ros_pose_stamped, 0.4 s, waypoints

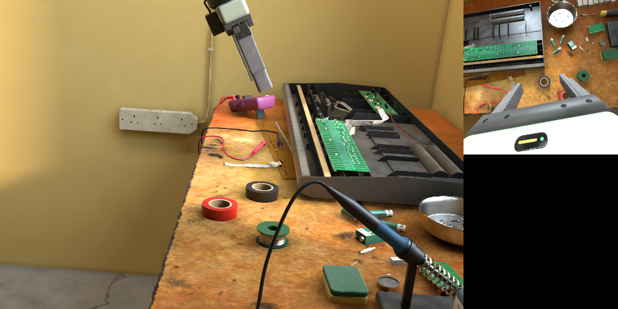R 569 -396 986, 36 -27 -89, -60 -80 0, 90. Camera -146 -1089 1161, 66 69 -31, 74 -67 6
pose: {position: {x: 0.5693, y: -0.3958, z: 0.9856}, orientation: {x: 0.922, y: -0.310, z: 0.219, w: 0.071}}
gripper: {position: 0.0900}

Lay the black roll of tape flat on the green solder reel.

pose: {position: {x: 0.5697, y: -0.3962, z: 0.8864}, orientation: {x: 0.924, y: -0.311, z: 0.210, w: 0.069}}
